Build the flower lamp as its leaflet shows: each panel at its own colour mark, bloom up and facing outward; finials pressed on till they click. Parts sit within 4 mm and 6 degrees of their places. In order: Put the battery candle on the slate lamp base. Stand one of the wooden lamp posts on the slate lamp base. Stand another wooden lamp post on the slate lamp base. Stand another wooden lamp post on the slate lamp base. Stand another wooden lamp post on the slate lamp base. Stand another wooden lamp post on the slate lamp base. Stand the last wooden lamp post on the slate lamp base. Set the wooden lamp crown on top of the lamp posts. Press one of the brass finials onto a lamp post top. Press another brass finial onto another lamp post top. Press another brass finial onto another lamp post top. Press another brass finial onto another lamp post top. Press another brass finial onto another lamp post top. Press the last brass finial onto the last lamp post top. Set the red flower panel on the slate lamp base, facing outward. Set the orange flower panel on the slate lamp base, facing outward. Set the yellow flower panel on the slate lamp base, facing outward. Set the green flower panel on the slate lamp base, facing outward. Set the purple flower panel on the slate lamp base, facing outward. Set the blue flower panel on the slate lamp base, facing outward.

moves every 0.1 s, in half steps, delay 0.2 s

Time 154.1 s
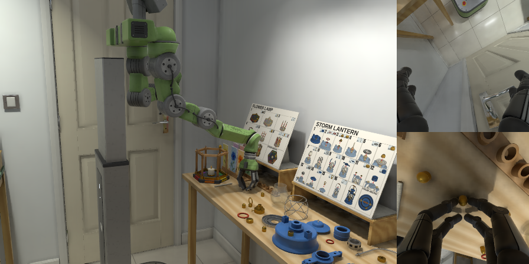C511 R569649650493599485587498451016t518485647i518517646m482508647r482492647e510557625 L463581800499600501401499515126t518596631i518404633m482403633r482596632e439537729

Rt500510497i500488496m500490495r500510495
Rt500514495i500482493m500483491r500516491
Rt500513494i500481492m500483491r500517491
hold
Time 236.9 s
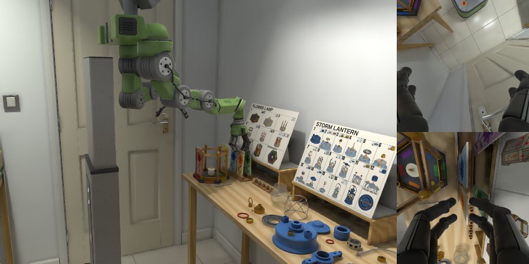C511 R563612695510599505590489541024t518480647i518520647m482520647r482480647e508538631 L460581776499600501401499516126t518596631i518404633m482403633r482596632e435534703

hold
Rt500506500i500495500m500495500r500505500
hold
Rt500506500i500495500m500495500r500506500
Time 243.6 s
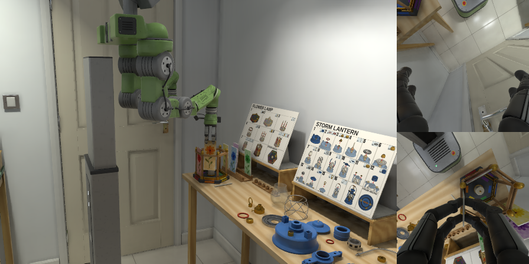C511 R519600680498600499510501599000t519496646i518508646m482507646r482495646e483546614 L460581776499600501401499516126t518596631i518404633m482403633r482596632e435534703

hold
Re500532500
Re500532500
Rt500530479i500456463m500458465e500522500
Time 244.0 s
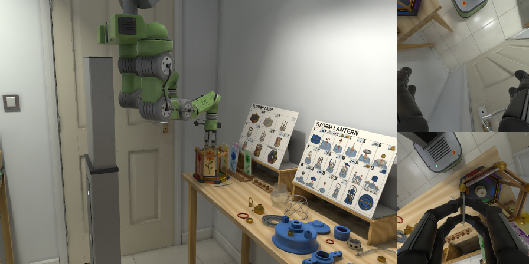C511 R519604681498600498510502599000t519496646i518508646m482507646r482495646e483548614 L460581776499600501401499516126t518596631i518404633m482403633r482596632e435534703

R499498496
hold
hold
R499502496502498500500
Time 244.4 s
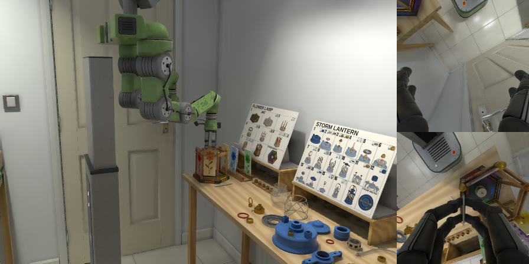C511 R519604681498600498510502599000t519496646i518508646m482507646r482495646e483551614 L460581776499600501401499516126t518596631i518404633m482403633r482596632e435534703

R499508496
R499508496504500499500
R499504494506500499500
R499502492508500499500
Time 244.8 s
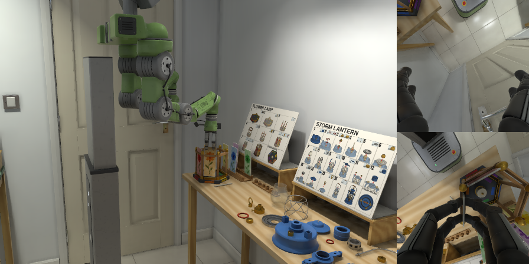C511 R519605681498600500509501600000t519496646i518508646m482507646r482495646e483552614 L460581776499600501401499516126t518596631i518404633m482403633r482596632e435534703

R499502492508500499500
R499504494
R499506496502500500500
R500510498
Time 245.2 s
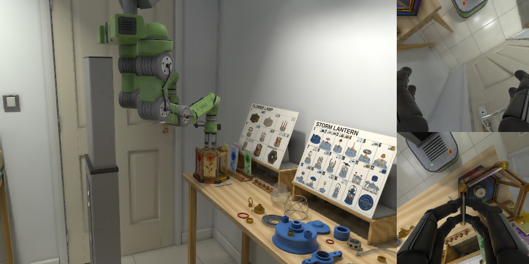C511 R519606680499600504509496599000t519496646i518508646m482507646r482495646e482554611 L460581776499600501401499516126t518596631i518404633m482403633r482596632e435533703

R500498498
R497498496
hold
hold
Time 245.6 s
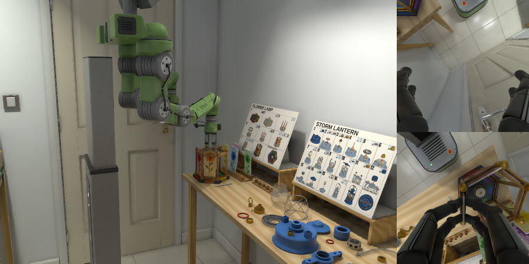C511 R519606680499600504509496599000t519496646i518508646m482507646r482495646e482554611 L460581776499600501401499516126t518596631i518404633m482403633r482596632e435534703

hold
hold
hold
R500494500496500501500
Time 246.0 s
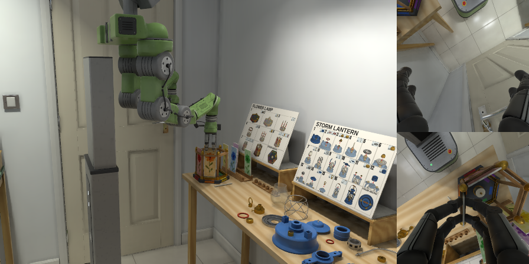C511 R519606680499600504509496599000t519496646i518508646m482507646r482495646e482554611 L460581776499600501401499516126t518596631i518404633m482403633r482596632e435534703

R500490502490500502500
R501490504488500500500
R500498500
R499504496500500500500
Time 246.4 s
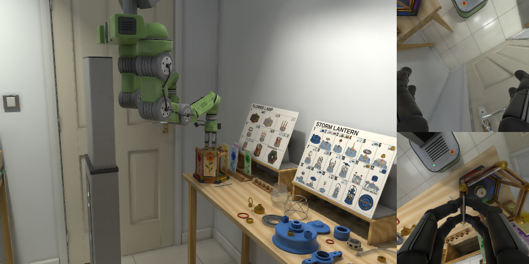C511 R519605681499600499509501600000t519496646i518508646m482507646r482495646e483551614 L460581776499600501401499516126t518596631i518404633m482403633r482596632e435534703

R499506494504500499500
R499504494506500499500
R497502492506500499500
R497500494508500499500
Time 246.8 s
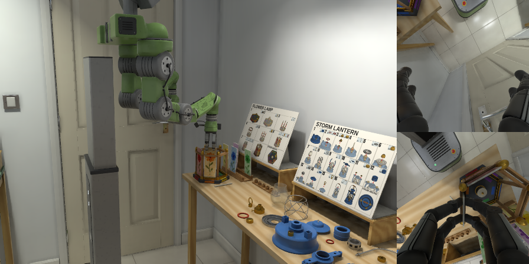C511 R519606680499600500509500600000t519496646i518508646m482507646r482495646e483552613 L460581776499600501401499516126t518596631i518404633m482403633r482596632e435534703

R499502496
R499506496
R500508498
R500508498
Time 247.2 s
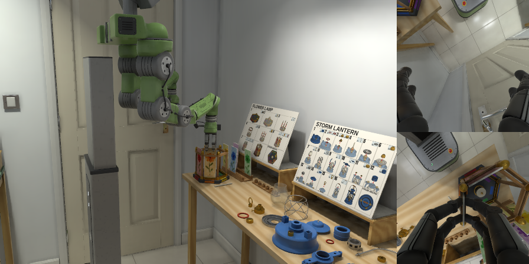C511 R519607680499600503509497600000t519496646i518508646m482507646r482495646e482554611 L460581776499600501401499516126t518596631i518404633m482403633r482596632e435533703

R499510496502500500500
R497510496
R497508496
hold
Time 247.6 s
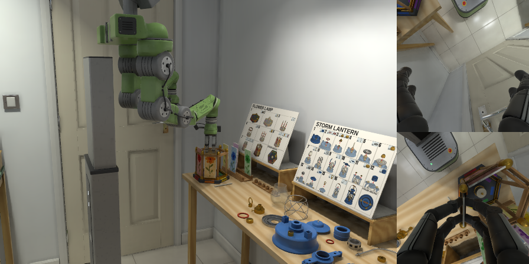C511 R519609680500600504509496599000t519496646i518508646m482507646r482495646e482555611 L460581776499600501401499516126t518596631i518404633m482403633r482596632e435534703

R499500496
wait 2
Rt499529481i500457466m500459466r500542465 L501498496500502500500i500501500m500499499
Rt500515492i500476487m500477487r500523486 L516502487500514500500t500494505i500507504m500505503r500494504
Rt501500500i500499500m500499500r500501500e500498502 L533506478500528500500t500489509i500512508m500511507r500488508e511520494
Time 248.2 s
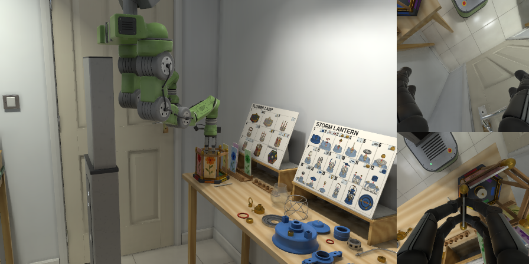C511 R519610680500600504509496599000t518496646i518508646m482507646r482495646e482555610 L460581776499600501401499516126t518596631i518405633m482403632r482596632e435533703

Rt500499500i500501500m500501500r500499500e500496502 L553512466500546500500t500489509i500512509m500511508r500488508e518524489
Rt500499500i500501500m500501500r500499500 L568516458500560498500t500489508i500511508m500509506r500491506
Rt500499499i500501499m500501499r500499499 L579516454500570498500t500489507i500512507m500511507r500489507
Rt500498499i500502499m500502499r500498499 L585516455500574498500t500490505i500514504m500514506r500487506
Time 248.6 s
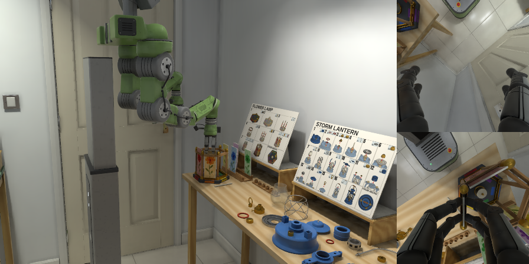C511 R519610680500600504509496599001t519493647i518510647m482509647r482492647e482555610 L471583770500600501411499546126t518583641i518417642m482414640r482585640e438537701

Rt500490500i500509500m500509500r500490500 L587516454500574498500t500491503i500513503m500514505r500487505
R500496498t500488500i500511500m500511500r500488500 L585518453500574498500t500493501i500511501m500511502r500489502
R500476498i500507500m500508500 L580520449500574500500t500495500i500511500m500510501r500489500
R503454493t500496500m500504500 L579520450500574500500t500496500i500512500m500512500r500488500
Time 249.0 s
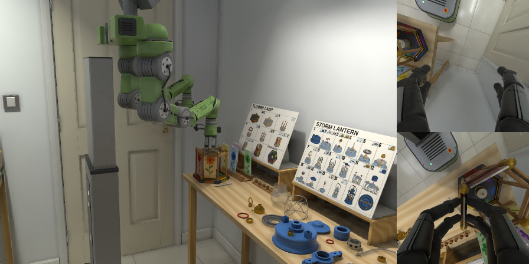C511 R519610680500600504509496599017t519484646i518517646m482516646r482485646e482555610 L490588761500600500449500586121t518571647i518434647m482430646r482570647e445541699

R517444481 L581520451498574498500t500495500i500511500m500512500r500488500
R533446468 L583518451498572498500t500490500i500512500m500512500r500488500
R548454447 L585518451500572498500t500490500i500512500m500512500r500488500
R558464425 L585518453500574498500t500490500i500512500m500512500r500488500
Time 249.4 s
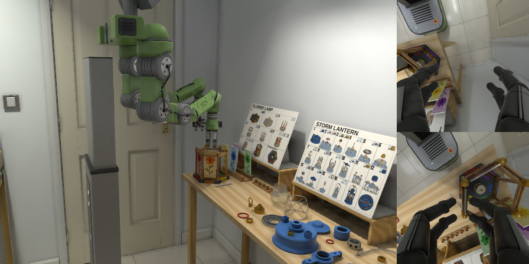C511 R523599677500600504509496599024t519480646i518520646m482520646r482480646e483550609 L509592751500600499501501600098t518563647i518448647m482445646r482554647e454544698

R559478408 L585516453500574498500t500491500i500512500m500512500r500488500
R556490401 L587516452500574498500t500491500i500512500m500512500r500488500
R555496399 L585516453500574498500t500491500i500512500m500512500r500488500
R555498399 L582516455500572498500t500490500i500512500m500512500r500488500
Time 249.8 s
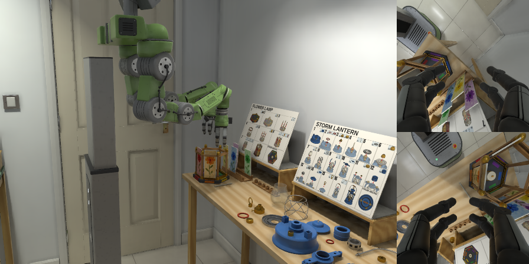C511 R535594659500600505509495599024t519480646i518520646m482520646r482480646e485549601 L528597741499600498553502585071t518550647i518463647m482460646r482540647e465545697

R555496399 L576516458500566498500t500490500i500512500m500512500r500488500
R553496399 L566518462500558498500t500489500i500505500m500512500r500488500
R554494401 L544522474502540498500t500488500i500505500m500505500r500495500
R554496401 L522522486502522498500t500488500i500504500m500505500r500495500
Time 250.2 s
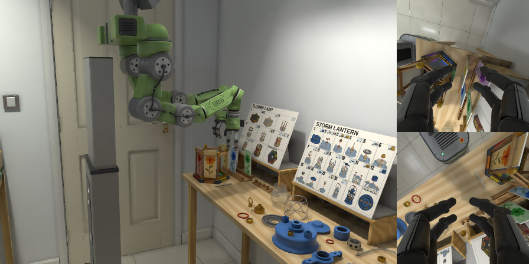C511 R547594638499600505509495599024t519480646i518520646m482520646r482480646e486550593 L546601731497600498587503549045t518537647i518476647m482474647r482525647e477543696

R551498400 L507514493502510498500t500487500m500504500
R551500398 Lt500497499i500505499m500506499r500494499
R553498397 Lt500494498i500511497m500512497r500488497
R553498399 Lt500498499i500502499m500502499r500498499
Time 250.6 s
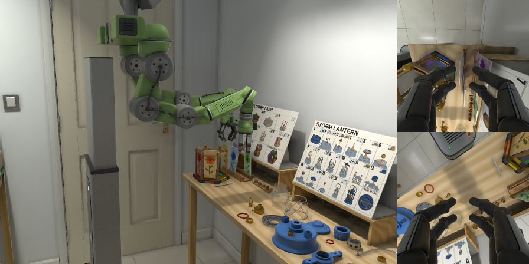C511 R559593616499600505509495599024t519480646i518520646m482520646r482480646e490550588 L549604729498600499592502539027t518523647i518480647m482480646r482520647e479544695

R555498399 Lt500492499i500506498m500506498r500494498
R556496401 Lt500499501i500494502m500494502r500506502
R553494408
R548492414
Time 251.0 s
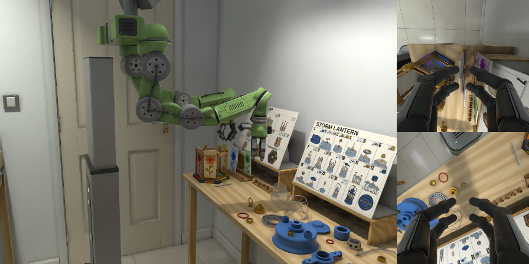C511 R571593595499600505509495599024t519480646i518520646m482520646r482480646e498549582 L549604729498600499592502539016t518518646i518486645m482485645r482514645e479545695

R539490434
R527490455 Li500499500r500501500
R512492478
hold
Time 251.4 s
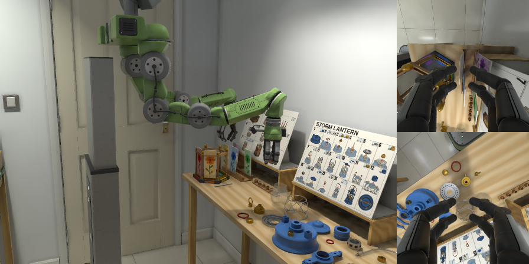C511 R580592580499600505509495599024t519480646i518520646m482520646r482480646e506547577 L549604729498600499592502540023t518520646i518480647m482480647r482520647e479545695

hold
hold
hold
hold
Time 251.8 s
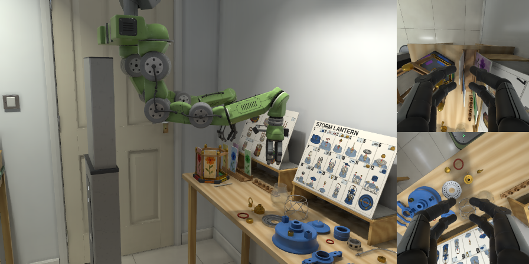C511 R580591579499600504509496599024t519480646i518520646m482520646r482480646e507547577 L549604729498600499592502540024t518520646i518480647m482480647r482520647e479545695

R496498503
R497498505
hold
hold
L495510495
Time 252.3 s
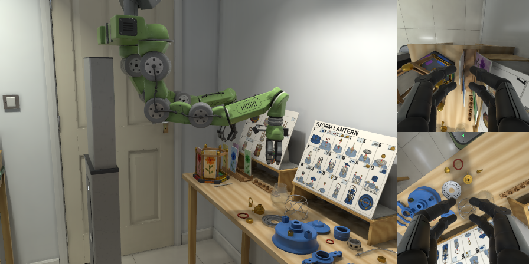C511 R580591580500600504509496599024t519480646i518520646m482520646r482480646e507547577 L549604729498600499592502540024t518520646i518480647m482480647r482520647e479544695

L492522489498500500500
L492528489
L495528495
L498526498
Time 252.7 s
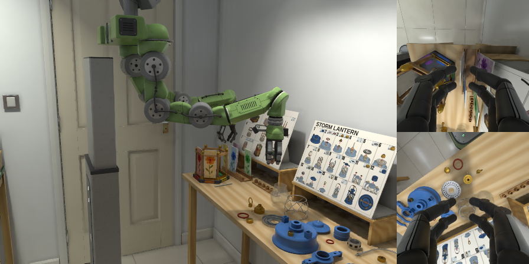C511 R580591580500600504509496599024t519480646i518520646m482520646r482480646e507547577 L548607728498600498592503539024t518520646i518480647m482480647r482520647e478546695

L498520500
L496512501
L496502501
hold
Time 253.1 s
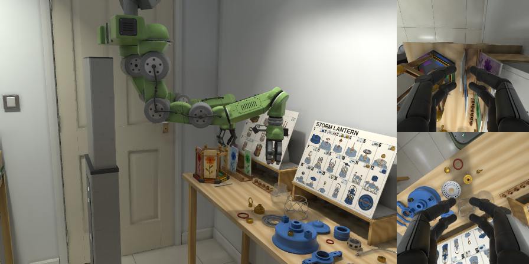C511 R580591580500600504509496599024t519480646i518520646m482520646r482480646e507547577 L548612727498600498592503539024t518520646i518480647m482480647r482520647e478548695

hold
L497498496
L499498494
hold
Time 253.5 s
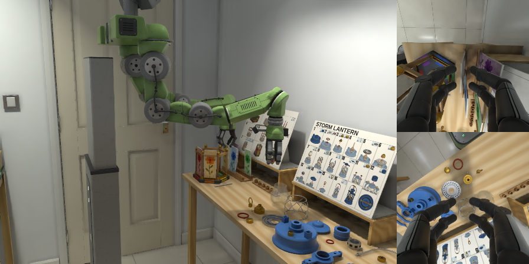C511 R580591580500600504509496599024t519480646i518520646m482520646r482480646e507547577 L548613727498600498592503539024t518520646i518480647m482480647r482520647e478548695

hold
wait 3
L496498503
hold
hold
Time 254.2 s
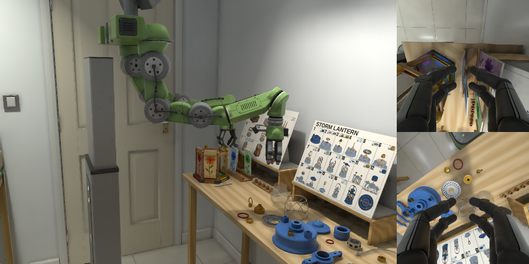C511 R580591580500600504509496599024t519480646i518520646m482520646r482480646e507547577 L548613727498600498592503539024t518520646i518480647m482480647r482520647e478548694

hold
Lt500495500i500506500m500505500r500495500
hold
Lt500495500i500506500m500505500r500495500
Lt500495500i500506500m500505500r500494500
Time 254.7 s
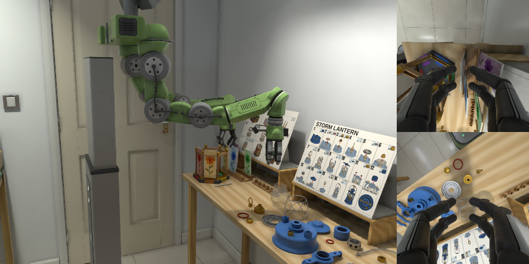C511 R580591580500600504509496599024t519480646i518520646m482520646r482480646e507547577 L548612727498600498592503539018t518517646i518483647m482482647r482518647e478548695

Lt500495500i500506500m500505500r500495500
Lt500495500i500506500m500506500r500494500
Lt500495500i500506500m500506500r500494500
Lt500495500i500505500m500506500r500494500
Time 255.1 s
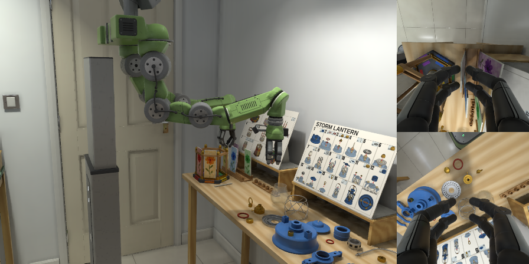C511 R580591580500600504509496599024t519480646i518520646m482520646r482480646e507547577 L548612727498600498592503539005t518510646i518490647m482488647r482511647e478548695

L498490498t500499500i500503499m500502499r500498499
L496472499t500487493i500521488m500519489r500481489
L496454499502496498500t500475484i500537473m500535475r500465475
L494444501500486498500t500468476i500544462m500543464r500457464
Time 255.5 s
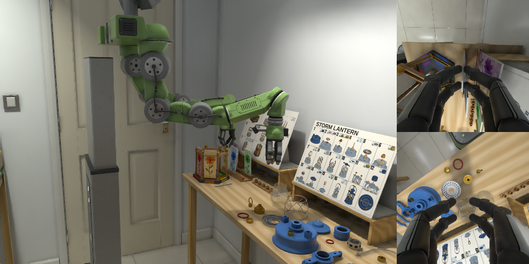C511 R580591580499600504509496599024t519480646i518520646m482520646r482480646e507547577 L548611727498600498592503540000t518508647i518492648m482492647r482508647e478547694

L491432506500470500500t500469478i500544464m500542466r500458466
L488412512500452502500
L486398513500440500500
L486390511498434500500
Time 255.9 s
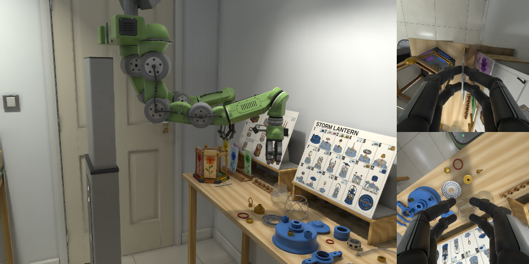C511 R580591580499600504509496599024t519480646i518520646m482520646r482480646e507547577 L547598728499600499585501553000t518506645i518494646m482494645r482506645e477542695

L483390505498432502500
L484390503498428502500
Re504502501 L486402488500426500500e495432497
Re504504501 L486420468500426500500e494454487
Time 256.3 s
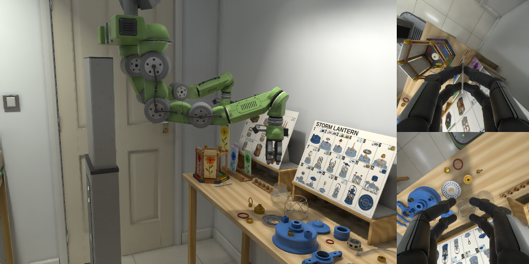C511 R580591580499600504509496599024t519480646i518520646m482520646r482480646e507547577 L544575731500600499550501587000t518506645i518494646m482494645r482506645e475527696

L487444439498426502500
L491468414498426502500e489486461
L494484397498428502500e488506453
L495496391498434502500e485512452
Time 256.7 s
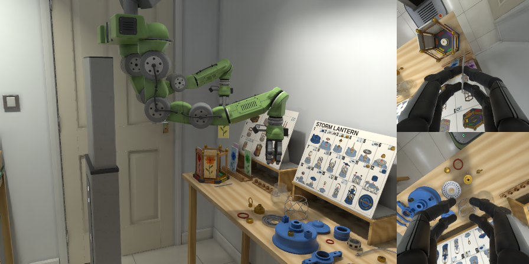C511 R580591580500600504509496599024t519480646i518520646m482520646r482480646e507547577 L541560723501600499498501600000t518506645i518494646m482494645r482506645e472520689

L495502391498440502500e486512454
Re502490500 L494510394498442500500e490518455
L493516414498442500500e488518466
Re502494500 L490522443498446500500e492522477
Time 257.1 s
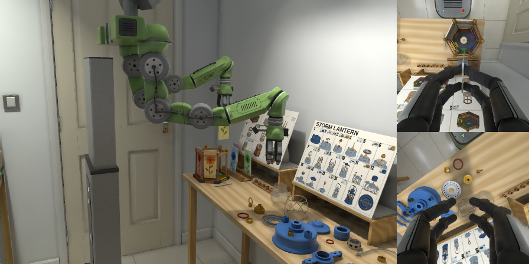C511 R580592580499600504509496599024t519480646i518520646m482520646r482480646e507547577 L540560700501600500453500588000t518506645i518494646m482494645r482506645e468524679

L487532470498456502500
L487536486498470500500
L491530493498484500500
L493516497498494500500
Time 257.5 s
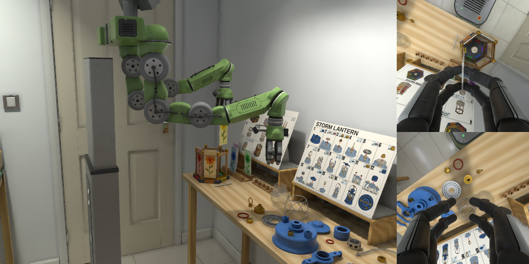C511 R580592580499600504509496599024t519480646i518520646m482520646r482480646e507546577 L538565689501600500425500566000t518506645i518494646m482494645r482506645e465529675

hold
L496498501
hold
L498498500
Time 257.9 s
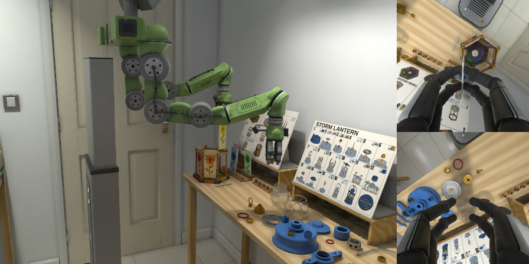C511 R580591580499600504509496599024t519480646i518520646m482520646r482480646e507546577 L537568689501600500422501562000t518506645i518494646m482494645r482506645e464530675

L500498498497500496500i500544463m500541468r500459468
L499508496495500497500
L497522496
L496524499
hold
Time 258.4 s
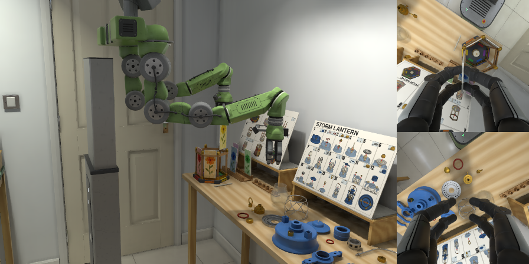C511 R580591580499600504509496599024t519480646i518520646m482520646r482480646e507546577 L537570688502600498422503562000t518506645i518494646m482494645r482506645e464532675

hold
hold
hold
L498502500
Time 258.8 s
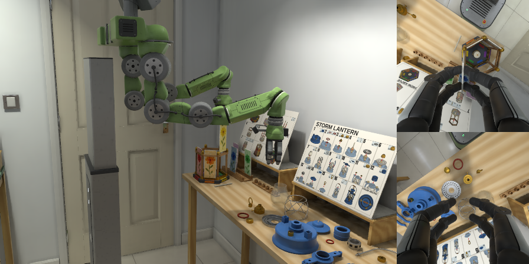C511 R580591580499600504509496599024t519480646i518520646m482520646r482480646e507546577 L537572688502600498422503562000t518506645i518494646m482494645r482506645e464533675

L498506500
L498508500
L496510501
L496510501
L498510500
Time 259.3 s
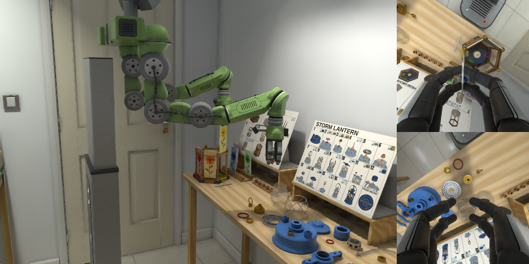C511 R580591580499600504509496599024t519480646i518520646m482520646r482480646e507546577 L537574688502600498422503562000t518506645i518494646m482494645r482506645e464534675

L498510500
L496510501
L496508501
L496504501
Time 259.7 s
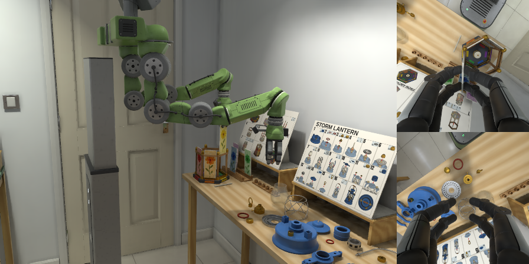C511 R580591580499600504509496599024t519480646i518520646m482520646r482480646e507546577 L538576688502600498422503562000t518506645i518494646m482494645r482506645e464535675

hold
hold
hold
hold
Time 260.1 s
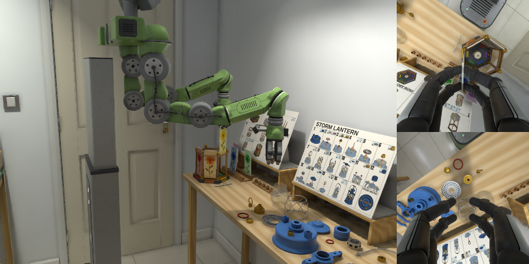C511 R580591580499600504509496599024t519480646i518520646m482520646r482480646e507546577 L537577688502600498422503562000t518506645i518494646m482494645r482506645e463536675

L496518503500500498500
L494540503497500496500
L494564503
L494578503497498496500
L494584503497498494500
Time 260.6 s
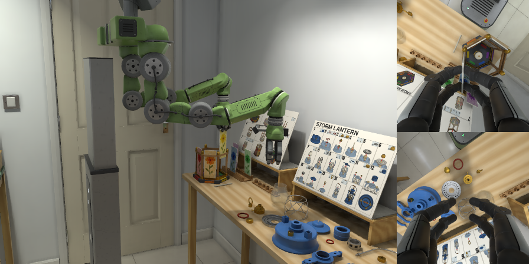C511 R580591580499600504509496599024t519480646i518520646m482520646r482480646e507546577 L537585688503600497422505562000t518506645i518494646m482494645r482506645e462541675

L494580503497500494500
L494562503497500494500
L494542501
L496520501
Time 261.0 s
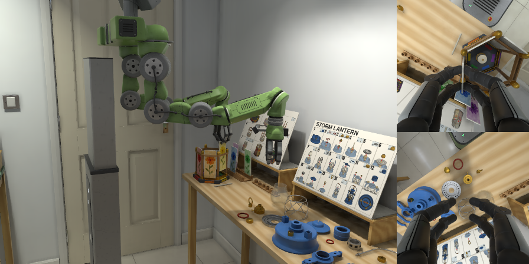C511 R580591580499600504509496599024t519480646i518520646m482520646r482480646e507546577 L537601688506600494422508562000t518506645i518494646m482494645r482506645e459550675

L496506501
hold
hold
hold
